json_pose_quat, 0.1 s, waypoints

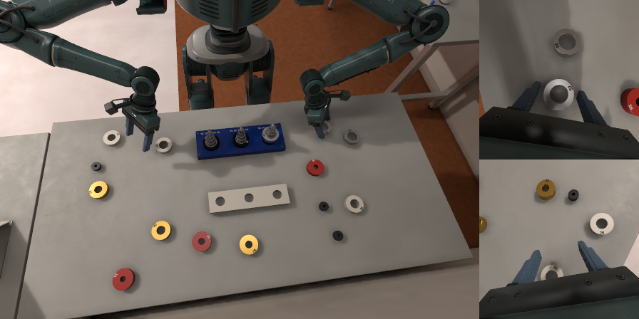R 327 -325 77, 33 -37 -87, -76 -64 -1, 72. L 311 307 18, 25 43 -87, 87 -50 1, 71. Base. Camera 729 -79 787, -39 8 -92, 13 99 3
{"right": {"position": [0.327, -0.325, 0.077], "rotation": [0.104, 0.876, -0.409, 0.234], "gripper": 0.072}, "left": {"position": [0.311, 0.307, 0.018], "rotation": [0.125, -0.836, -0.484, -0.224], "gripper": 0.071}, "base": [0.000, 0.000, 0.000]}

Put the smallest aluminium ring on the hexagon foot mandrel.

{"right": {"position": [0.326, -0.325, 0.078], "rotation": [0.101, 0.878, -0.408, 0.231]}, "left": {"position": [0.311, 0.306, 0.019], "gripper": 0.044}}
